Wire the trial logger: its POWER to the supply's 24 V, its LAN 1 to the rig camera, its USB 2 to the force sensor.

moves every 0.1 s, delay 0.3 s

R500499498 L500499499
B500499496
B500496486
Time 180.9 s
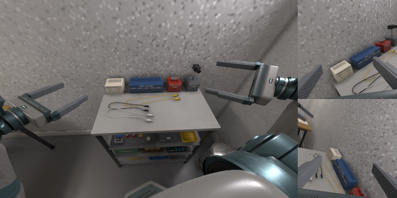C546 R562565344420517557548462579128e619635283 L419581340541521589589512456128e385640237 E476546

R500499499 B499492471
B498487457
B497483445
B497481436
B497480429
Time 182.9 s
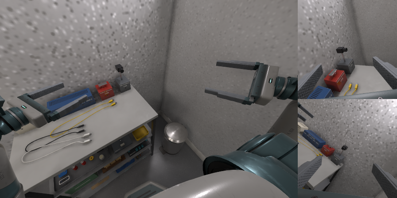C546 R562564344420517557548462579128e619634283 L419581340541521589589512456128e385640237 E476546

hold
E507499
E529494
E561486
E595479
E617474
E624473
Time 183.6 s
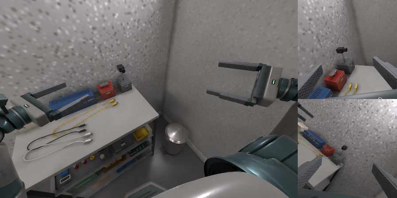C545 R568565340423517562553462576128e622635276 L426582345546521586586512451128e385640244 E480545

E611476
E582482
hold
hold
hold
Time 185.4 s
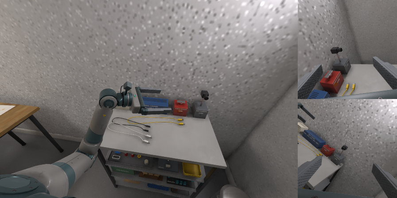C537 R623568269481517597589462524128e623638186 L522587362593527526522517404128e419638319 E520536

L507523492501522516500e476451535
L499524497500521516500e474447533
L490524502498519516500e473443531
L481522508497516515500e470441526
L472520514495513513500e468440521
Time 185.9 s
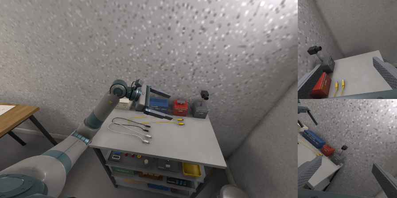C537 R623568269481517597589462524128e623638186 L528596359589546499488521403128e410620332 E520536

L465515520494510511500e468442515
L461510525494507509500e468444510
L458505528494504507500e471448506
L457501529494501505500e472453502
L458498529495498503500e474460498
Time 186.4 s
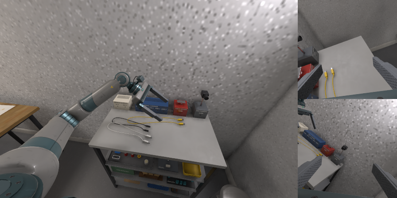C537 R623568269481517597589462524128e623638186 L517604364577561479467510406128e397597341 E520536

L461496527496497501500e476464496
L465495523497497500500e480471495
L471494519497497500500e485477496
L478495514498497500500e490484497
L487496508e494490498
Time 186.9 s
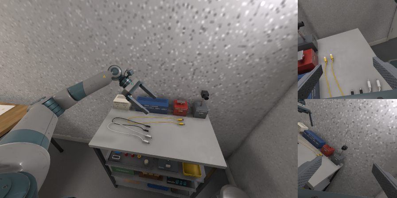C537 R623568269481517597589462524128e623638185 L501604376574562475467502406128e387580340 E520536

hold
hold
hold
hold
L499499499
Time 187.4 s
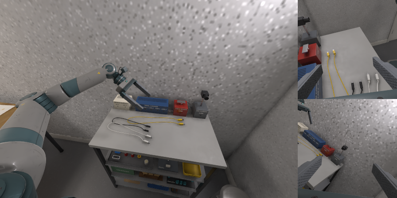C537 R623568269481517597589462524128e623638186 L496602380575562476470500405128e383575339 E520536

hold
L499498498
L499498498
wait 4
R499499500500499500500
R498498503
R498498506500497501500
R497497510501496501500e506499512
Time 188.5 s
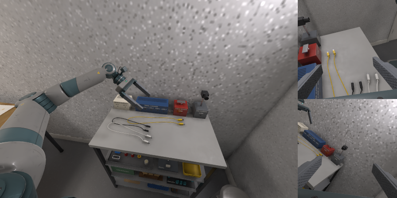C537 R623568269481517597589462525128e623638186 L495602380575562476470500405128e383575339 E520536

R496497513501495501500e507499516
R494497516501494501500e508498519
R493496519500493502500e510496520
R491496522500491502500e512495522
R490495524500490502500e513494525
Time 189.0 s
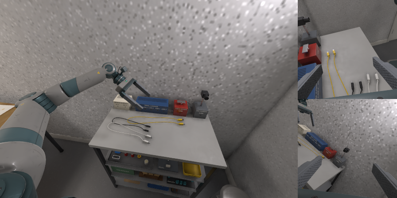C537 R622567274475516595588463529128e626637190 L495602380575562476470500405128e383575339 E520536

R488495527499490501500e515493527
R487495529499489501500e515491529
R485495532498489501500e516489531
R483495534498488501500e516488532
R481496535497488501500e516485533
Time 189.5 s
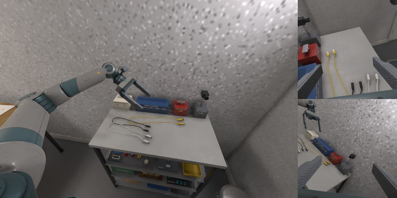C537 R617565285461516591584466542128e631635200 L495602380575562476470500405128e383575339 E520536

R480497536496488500500e517484534
R478497536495488499500e517482534
R477498537495488499500
R475500537494488498500
R475503537494488497500
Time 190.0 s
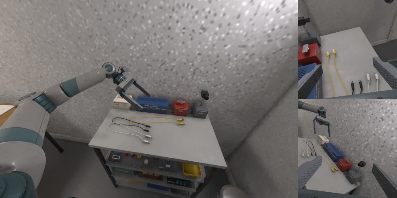C537 R610564300446520582575469558128e638628213 L495602380575562476470500405128e383575338 E520536

R475505536493489496500e515475532
R475507535492490496500e515473530
R476509534491491495500e515471528
R477512532491492495500e514471527
R480514530491493494500e513471525
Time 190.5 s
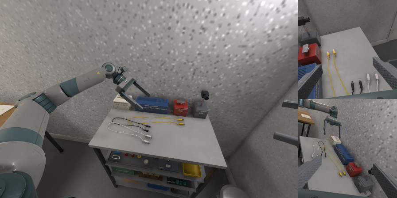C537 R600566315434530569563472573128e645619226 L495602379575562476470500405128e383575338 E520536

R482516528491495493500e512471523
R485518526491496493500e510471521
R488520524490496492500e510470519
R491522522490497492500e509470518
R494522520491498492500e509471515
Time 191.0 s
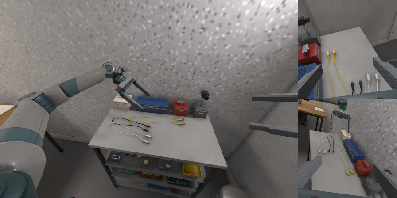C537 R591572328431545556553478582128e650606236 L495602379575562476470500405128e383575338 E520536

R497523518491499492500e508472513
R501523516491500493500e508472510
R503522513492500493500e506475509
R505522511492501493500e506477507
R507521509493501493500e505478507
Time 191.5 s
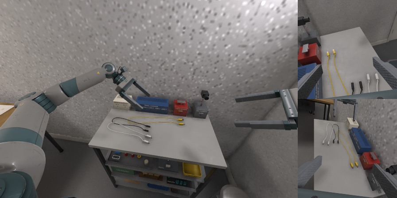C537 R589581337435560547548484587128e654594242 L495602379575562476470500405128e383575338 E520536

R508520508494501493500e504480507
R509517507494501494500e503484506
R509515505495502494500e503485504
R510513504496502495500e503486502
R509511502496502496500e502488503
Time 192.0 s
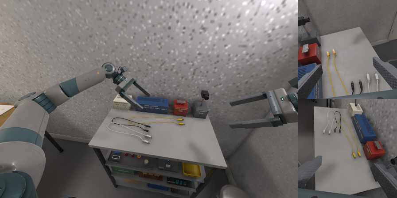C537 R591590341441570540547489588128e656585245 L495602379575562476470500405128e383575338 E520536

R507509502497501497500e501491503
R505507501498501497500e500494504
Re500496503
R502502499
hold
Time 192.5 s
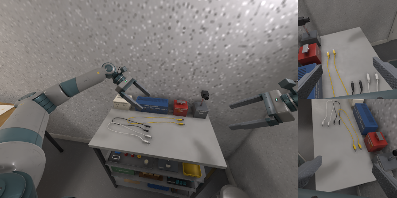C537 R595595343446575538548491587128e657581245 L495602379575562476470500405128e383575338 E520536

R500499499500500500500
hold
hold
hold
hold
R500498498
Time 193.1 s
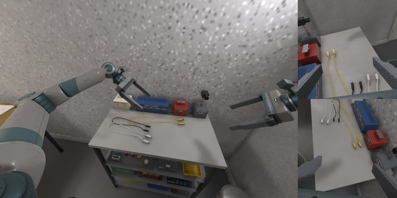C537 R595596343447576537548491587128e657580245 L495602379575562476470500405128e383575338 E520536

R500498497
hold
hold
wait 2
R499501499 L500501499
R499506499e499507503 L500506499e502507502
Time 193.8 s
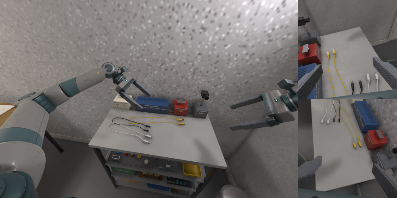C537 R595596343447576537548491587128e657580245 L495602379575562476470500405128e383575338 E520536

R499513499e499514503 L500513499e502514502
R500520499e499522503 L500520499e502523502
R500526499e499528503 L500526499e502529501
R500533499e499532501 L500533499e502533501
R500536499e499534501 L499536499e502534500
R500534499e499533501 L499534499e502533501
